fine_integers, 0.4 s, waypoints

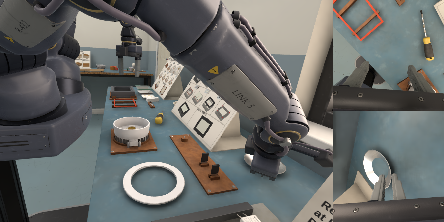R 626 -337 34, 48 43 -77, -57 -51 -64, 14. L 331 209 196, 0 0 -100, 73 -68 0, 80. Base. Camera 263 -646 293, 28 91 -31, 96 -27 6
62577,-33705,3401,-22602,10181,-3711,1366,33055,20891,19637,-28807,-12509,-22,7958,0,0,0

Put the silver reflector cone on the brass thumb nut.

63435,-32907,1557,-22607,10183,-3707,1366,33068,20890,19635,-28815,-12513,-18,7957,4,-4,-2
